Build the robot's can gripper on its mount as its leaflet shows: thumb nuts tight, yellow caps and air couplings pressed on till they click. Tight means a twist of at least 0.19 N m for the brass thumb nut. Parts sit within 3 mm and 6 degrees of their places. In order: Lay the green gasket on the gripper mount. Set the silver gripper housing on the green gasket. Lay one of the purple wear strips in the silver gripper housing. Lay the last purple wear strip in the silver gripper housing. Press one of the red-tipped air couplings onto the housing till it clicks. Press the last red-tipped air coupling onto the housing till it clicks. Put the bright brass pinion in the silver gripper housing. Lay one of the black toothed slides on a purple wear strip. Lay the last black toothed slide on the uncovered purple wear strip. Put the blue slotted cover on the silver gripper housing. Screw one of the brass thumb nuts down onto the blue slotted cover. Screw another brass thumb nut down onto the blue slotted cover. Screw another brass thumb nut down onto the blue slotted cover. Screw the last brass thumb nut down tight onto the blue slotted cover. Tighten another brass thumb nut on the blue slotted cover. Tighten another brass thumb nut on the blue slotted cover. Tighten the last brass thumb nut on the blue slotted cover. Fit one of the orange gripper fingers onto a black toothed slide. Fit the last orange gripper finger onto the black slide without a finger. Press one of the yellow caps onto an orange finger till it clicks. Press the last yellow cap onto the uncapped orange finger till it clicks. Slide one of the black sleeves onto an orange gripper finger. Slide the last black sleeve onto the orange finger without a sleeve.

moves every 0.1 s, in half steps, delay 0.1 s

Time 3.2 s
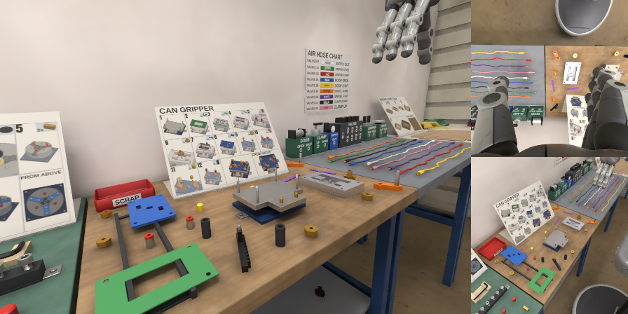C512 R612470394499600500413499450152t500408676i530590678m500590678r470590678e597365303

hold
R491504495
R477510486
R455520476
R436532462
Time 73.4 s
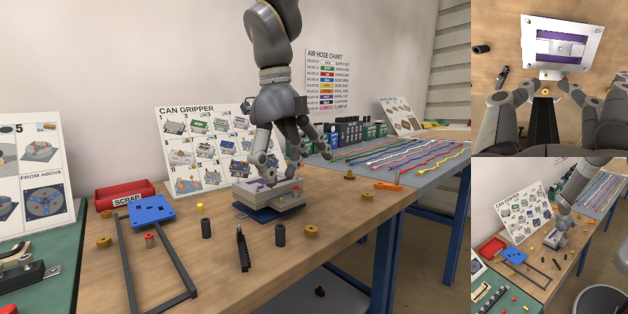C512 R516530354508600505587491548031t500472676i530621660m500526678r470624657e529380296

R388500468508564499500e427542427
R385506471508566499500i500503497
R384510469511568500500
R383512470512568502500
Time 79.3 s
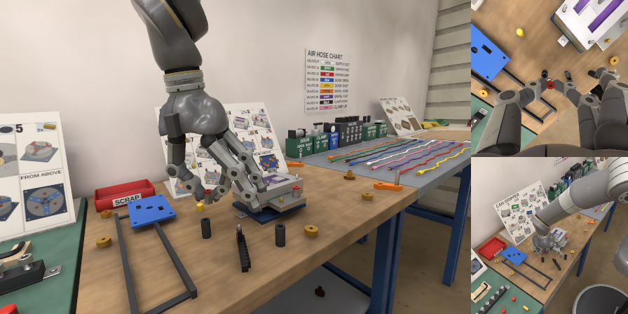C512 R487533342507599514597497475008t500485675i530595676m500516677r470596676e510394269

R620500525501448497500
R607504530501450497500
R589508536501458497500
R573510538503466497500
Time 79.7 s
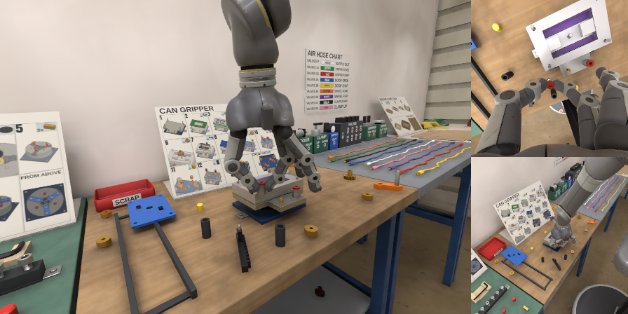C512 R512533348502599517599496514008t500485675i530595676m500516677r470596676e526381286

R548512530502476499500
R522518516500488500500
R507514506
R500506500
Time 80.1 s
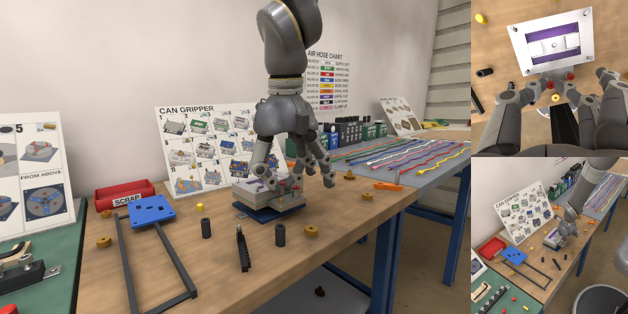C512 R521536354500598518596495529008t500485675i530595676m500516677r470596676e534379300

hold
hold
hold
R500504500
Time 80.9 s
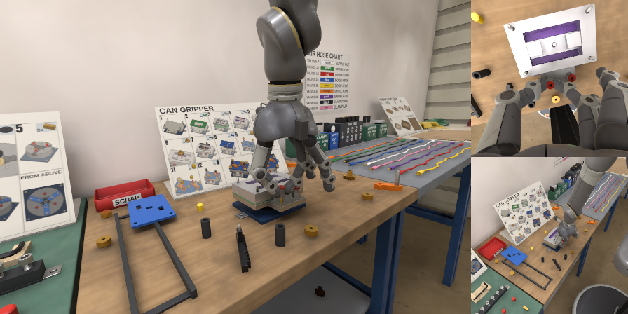C512 R521538354500598518596495529008t500485675i530595676m500516677r470596676e533380302

hold
hold
hold
R500502500
R500504500
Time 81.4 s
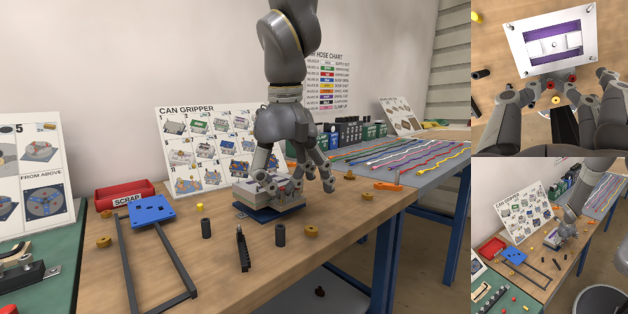C512 R521539354500598518596495529008t500485675i530595676m500516677r470596676e533380302

R500506500
R500508500
R500510500
R500510500
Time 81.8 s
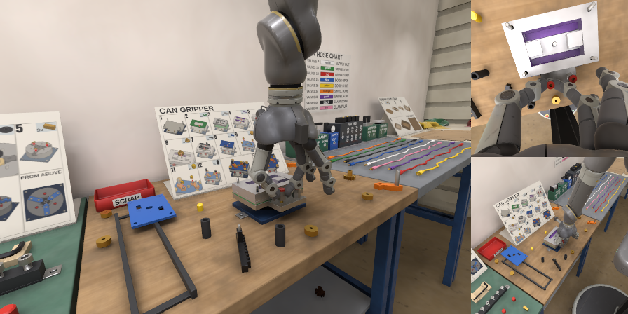C512 R521539354500598518596495529008t500485675i530595676m500516677r470596676e533381303

R500512500
R500514500
R500512500499500498500
hold
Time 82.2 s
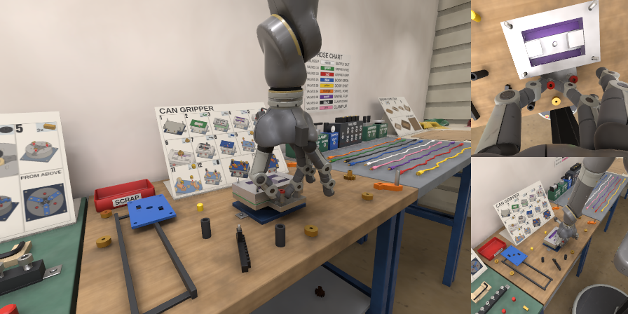C512 R521541354500598518596495529008t500485675i530595676m500516677r470596676e532382304

hold
Rt500515494m500473487r500499501
Rt500507497m500487495r500499500
R500504500t500499500m500500501r500500499
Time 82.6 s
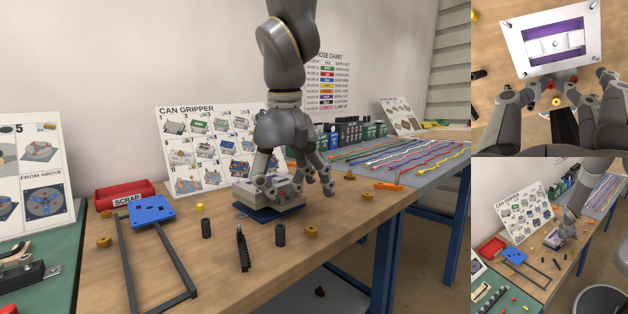C512 R521541354501598518596494529008t500485675i530595676m500516677r470596676e531382304

Rt500499500m500501500r500501500
Rt500498500m500502500r500501500
Rt500497500m500503500
Rt500493500i500510495m500505500r500509495
Rt500492501i500519489m500505500r500517490
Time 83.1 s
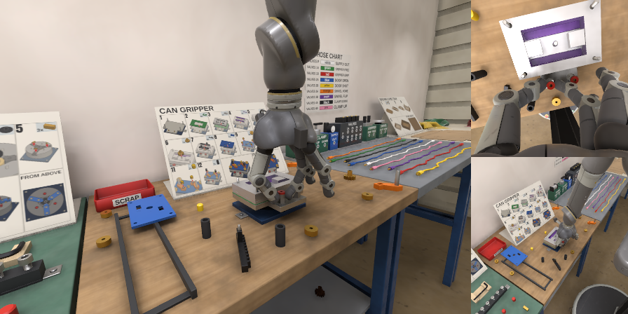C512 R521541354501598518596494529014t500482675i530595676m500519678r470596676e531382304

Ri500520488m500503500r500520488
R500498500t500497501i500518488m500501500r500518488
R500486500i500512491r500512491
R503472501i500508494r500507494
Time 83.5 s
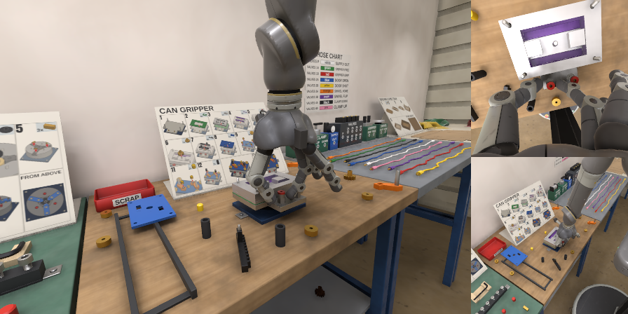C512 R521541354501598518596494529025t500475676i530616664m500523678r470616664e531382304

R513464510r500504496
R529462522496502500500i500502498
R551466541493504499500
R572472556493506499500i500501499r500501499
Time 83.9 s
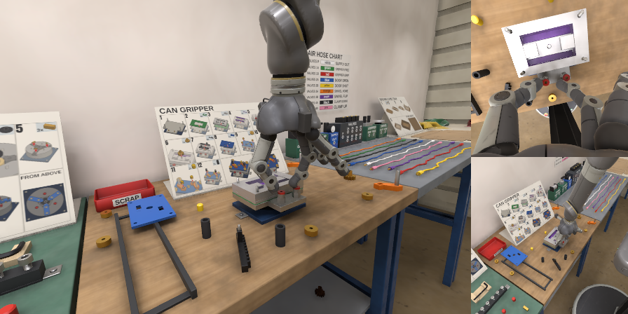C512 R524534356501599517596495528025t500475676i530624658m500523678r470623658e535378301

R585480566493506499500i500503497
R589486570493506499500i500503497
R587494576495508498500i500504496
R584500579495508498500i500503497
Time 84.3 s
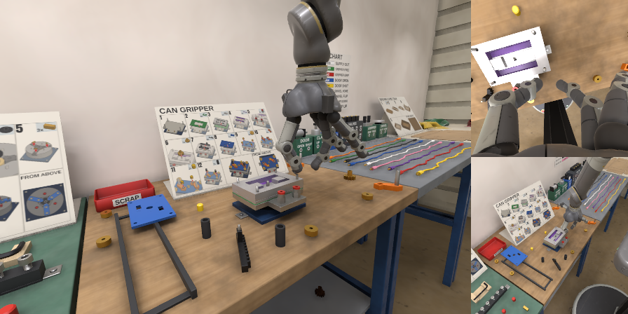C512 R541529369502599512597495524025t500475676i530621660m500523678r470624657e545377310

R587506580495508498500
R592510582496508500500
R593512584496508500500i500503497
R593514584495510498500
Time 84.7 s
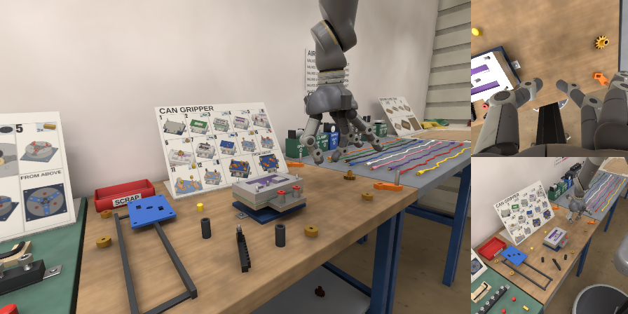C512 R561530387503600507598495519025t500475676i530620661m500523678r470624657e551382324

R589522581495510498500i500503497
R585530576495508498500i500503497
R571532563497506499500i500503497
R554530549497504499500i500503497
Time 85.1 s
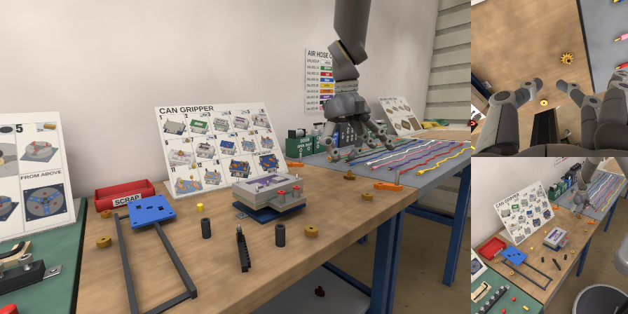C512 R580535405505600502599495512025t500475676i530618663m500523678r470624657e558393340

R534522533i500503497
R520516522502502499500i500504496
R508508509502502499500
Ri500506495
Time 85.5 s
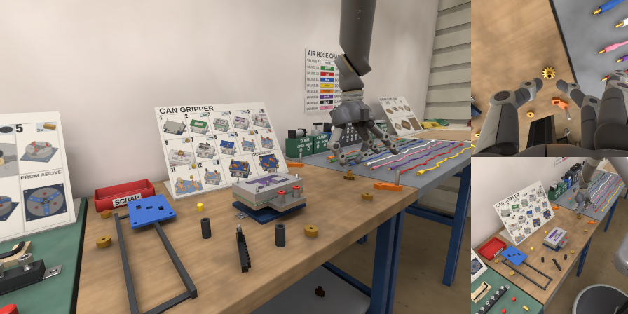C512 R589541413505600500599495510025t500475676i530615665m500523678r470624657e562401348

R500498500
hold
Rt500497500i500505496m500502500
R500508500i500505496
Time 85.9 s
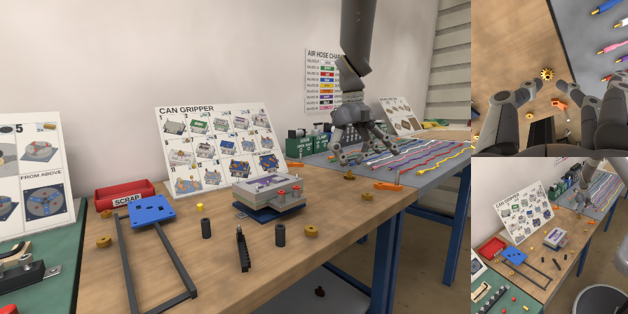C512 R589541413505600500599495510025t500475676i530618663m500523678r470624657e562401348

R500518500t500498500i500505496m500502500
R501528502i500504496
R501532502i500503497
R499526498
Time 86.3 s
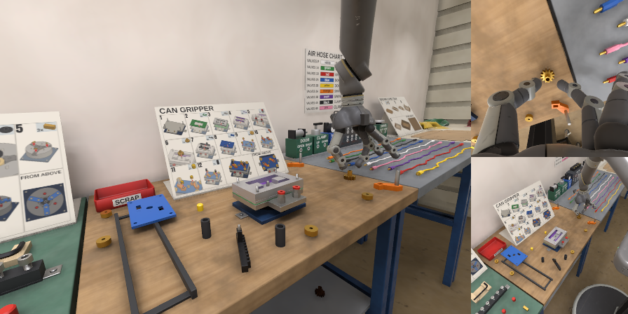C512 R590544414506600500599494510029t500472676i530622659m500525678r470624657e562404350

R497518499
R497510499
R499506498
hold
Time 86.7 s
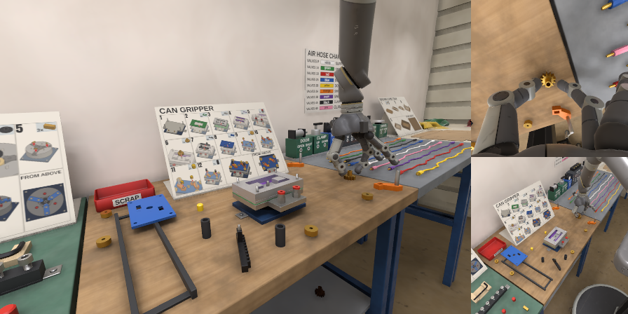C512 R589549414506600500599495510030t500472676i530624657m500525678r470624657e562406352

R500502500
hold
R500500500
Rt500504500m500497500
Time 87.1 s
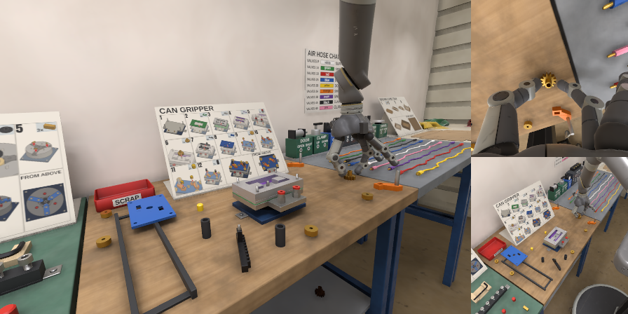C512 R589549414506600500599494510030t500472676i530624657m500525678r470624657e562407352

Rt500506500m500495500
hold
Rt500506500m500495500
Rt500506500m500495500
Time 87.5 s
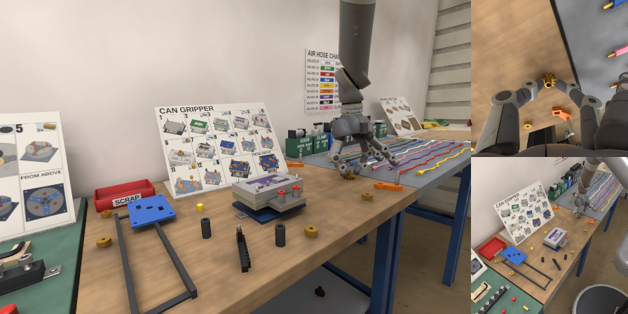C512 R589549413506600500599494510020t500477676i530624657m500521678r470624657e562406352

Rt500506500m500495500
Rt500506500m500495500
Rt500506500m500495500
Rt500503499m500496499r500500501
Rt500508496i500495504m500488495r500497503
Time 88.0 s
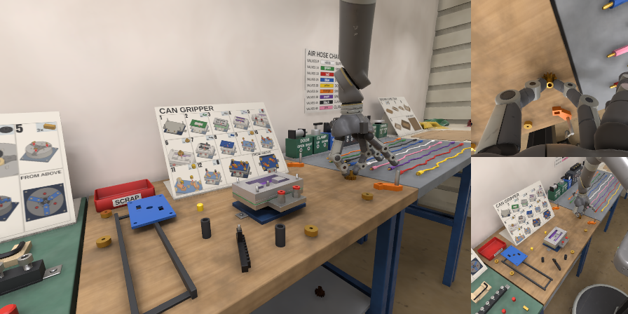C512 R589549413506600500599494510010t500483677i530624657m500516679r470624657e562406352

Rt500512494i500493506m500480491r500493506
Rt500514493i500492506m500478489r500493506
Rt500514494i500492506m500478490r500492506
Ri500492506r500492506
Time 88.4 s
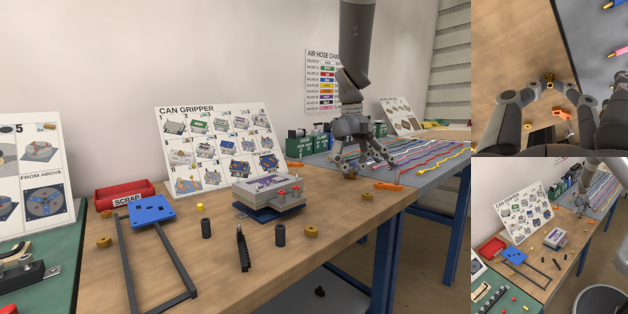C512 R589549413506600500599494510007t500485676i530618662m500515678r470619661e562407352

Ri500492505r500492506
Ri500492505r500492505
Ri500492505r500492505
Ri500492505m500478490r500492505
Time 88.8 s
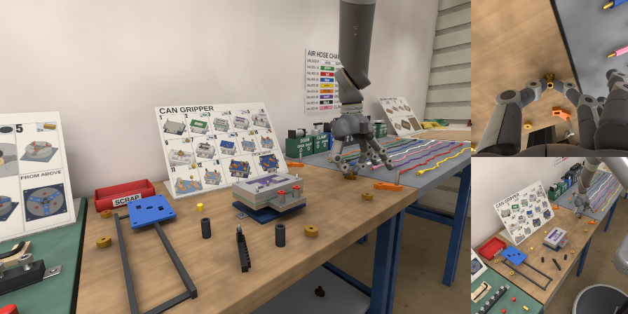C512 R589549413506600500599494510007t500485676i530608669m500515678r470610668e562407352

Ri500492505r500492505
Ri500492504r500493504
hold
R500498500
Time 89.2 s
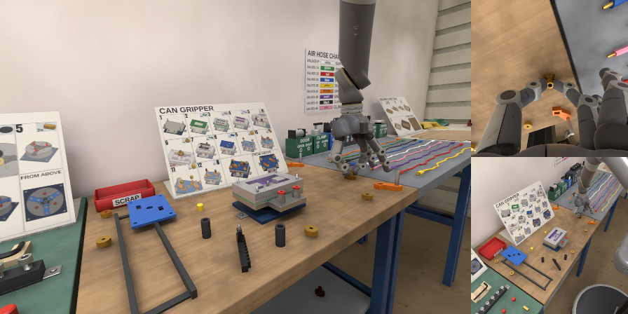C512 R589549413505600500599494510007t500485676i530599674m500515678r470600674e562407352

R499488498i500497501r500498501
R497474499
R486462493500502500500
R472454486500504500500
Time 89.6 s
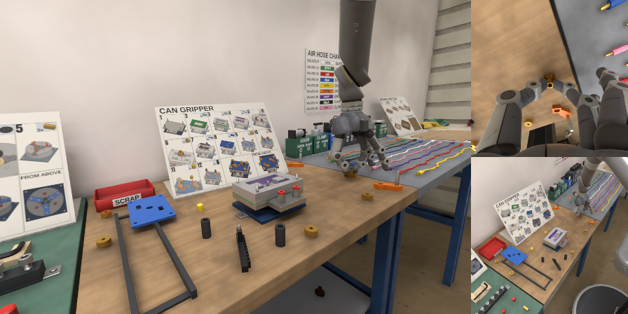C512 R589546413506600500599494509007t500485676i530594676m500515678r470598676e561403349

R449448472500508500500
R430446458499510498500
R414452452499512498500
R406460449498514501500
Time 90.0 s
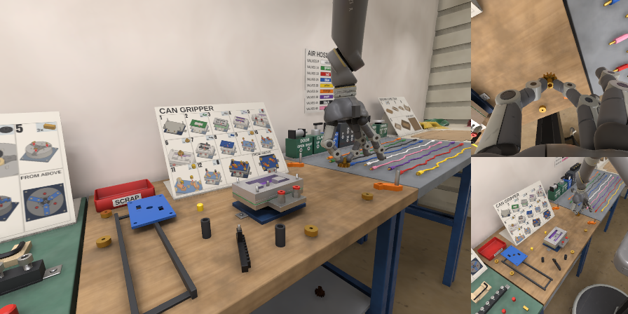C512 R579536408506600501600494504007t500485676i530594676m500515678r470597676e555396341

R401472447498514501500
R397482444497514499500
R395488443499516498500
R391490445500516500500e454486444
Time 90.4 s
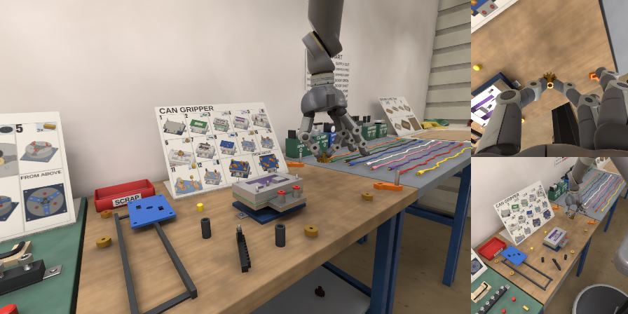C512 R557529396506600500600494493007t500485676i530594676m500515678r470597676e543389328

R396492445500514500500
R402496444498514501500
R405500445498514501500
R411504449500512500500
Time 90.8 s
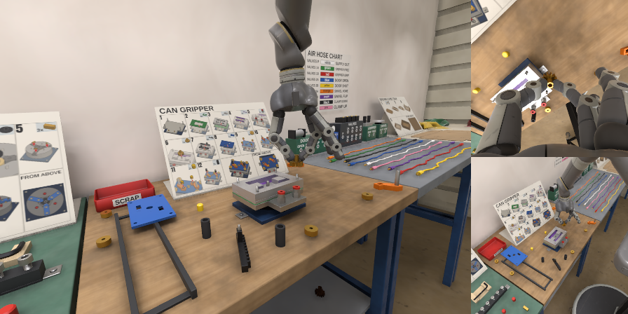C512 R534527384506600499598494482007t500485676i530594676m500515678r470597676e533387315

R429508457500510500500
R446508467500508500500
R470512480
R488516492
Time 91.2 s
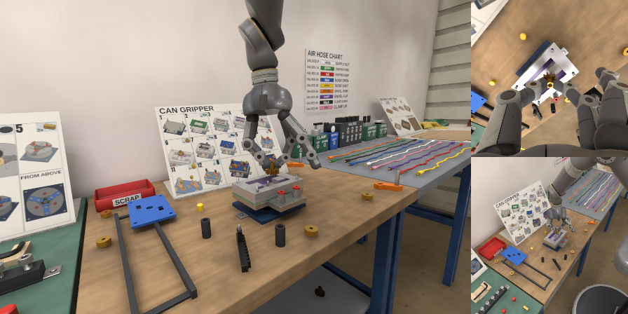C512 R518529374506600499596494473007t500485676i530594676m500515678r470597676e525388306

R497512499498500501500
hold
R500498500
hold
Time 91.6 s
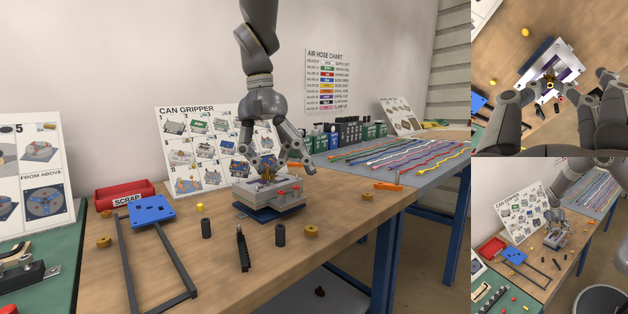C512 R516531373506600498596494473007t500485676i530594676m500515678r470597676e523390307

hold
R501504502
R501508502
R500508500
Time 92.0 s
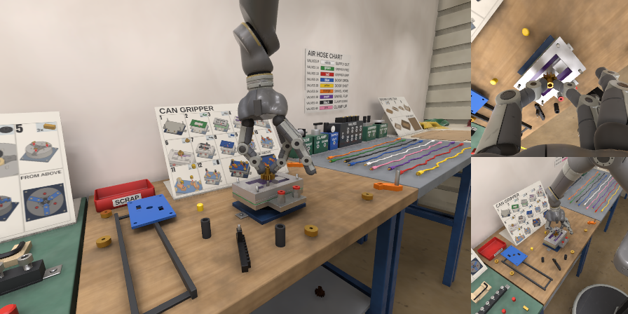C512 R516531373506600498596494473007t500485676i530594676m500515678r470597676e523390307

R499508498
R499508498
R499508498
R500510500
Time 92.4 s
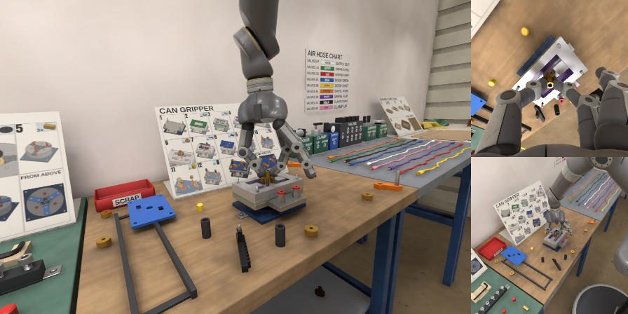C512 R516533373506600498596494473007t500485676i530594676m500515678r470597676e523391308

R500510500
R500508500
R502508499
R502506499
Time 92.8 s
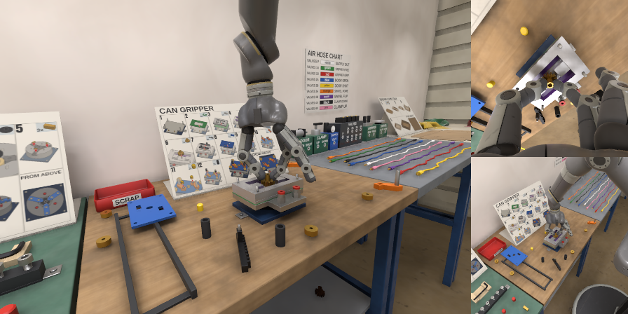C512 R516536373506600498596494473007t500485676i530594676m500515678r470597676e522392309

hold
R500500500
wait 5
R500498500t500508497m500487495
R500496500t500501500m500499500
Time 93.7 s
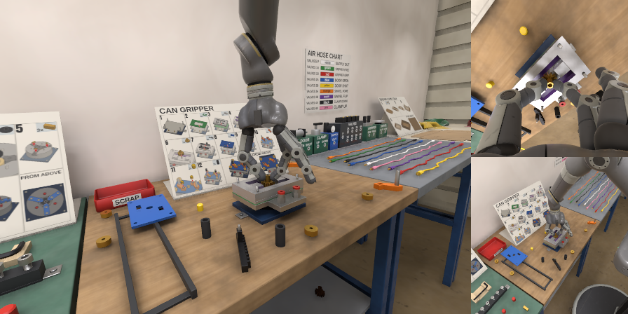C512 R516536373506600498596494473007t500485676i530594676m500515678r470597676e522393309

Rt500499500m500501500
Rt500497500m500502500
Rt500496499m500503499
Rt500492499i500507497m500506499r500506497
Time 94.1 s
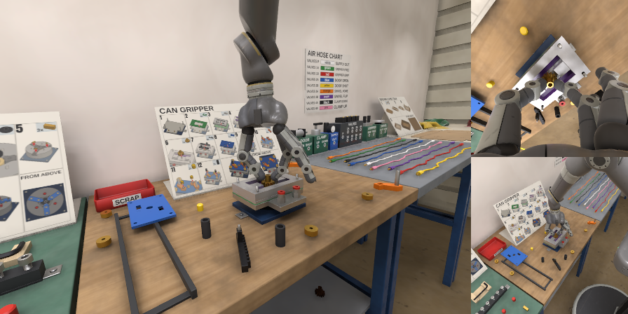C512 R516536373506600498596494473012t500482676i530594676m500518678r470597676e522392309

Rt500493500i500516491m500505500r500516491
Ri500517491r500516490
R500498500i500516490r500513491
R500486500t500498500i500513491m500501500
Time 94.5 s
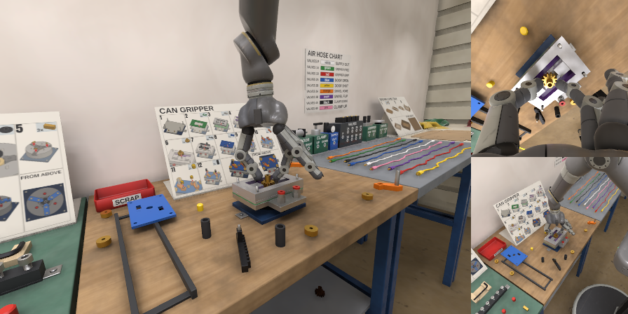C512 R516536373506600498596494473023t500476676i530610668m500523678r470612668e522392309

R500474496i500512491r500508494
R489476474500494500500
R476486449500486500500i500505496r500505496
R462496423500480500500r500505496
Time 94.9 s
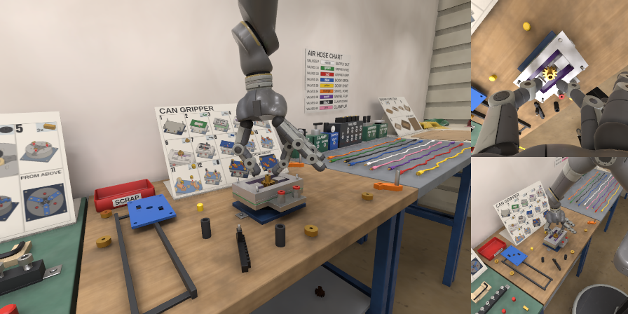C512 R515531369506600499597494476026t500474676i530624658m500523678r470618663e523389305

R455502406500476500500r500506495
R455510400500474500500r500506495
R455518402500474500500
R459524415498478501500
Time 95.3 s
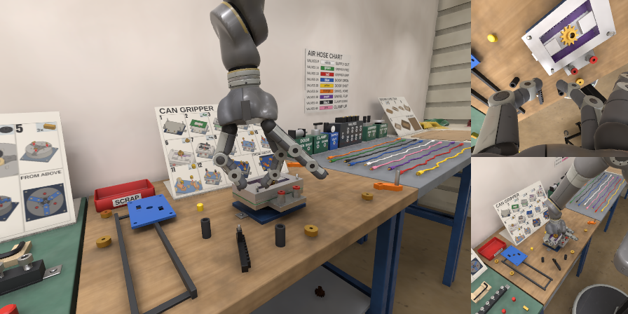C512 R505532349506600500600494495026t500474676i530624657m500523678r470623658e523385294

R465528430498480501500
R477524451498486501500
R485518471500492500500
R492508486
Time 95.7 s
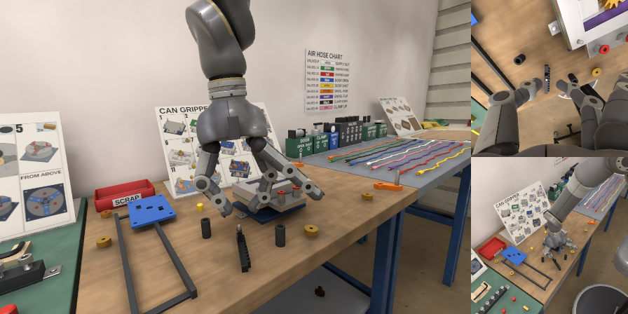C512 R499538335506600500600494507026t500474676i530624657m500523678r470625657e520385287

hold
hold
R501500502
R500502500
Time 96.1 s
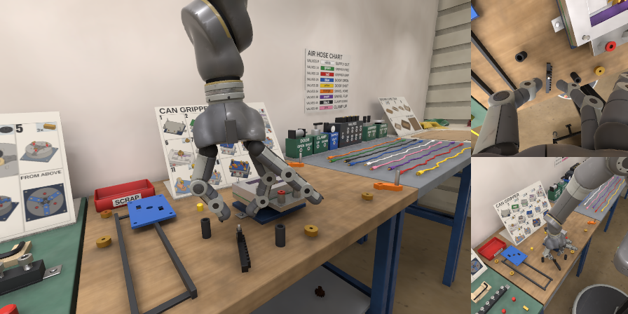C512 R498538334506600501599494508026t500474676i530624657m500523678r470625657e520386286

R500512500
R502522499
R503532501
R500536500498500501500
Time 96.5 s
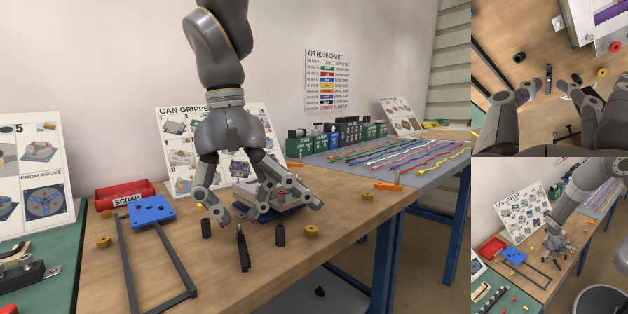C512 R498542334506600500599494508026t500474676i530624657m500523678r470625657e518387288

R501530502
R500520500
R502514499
R502510499
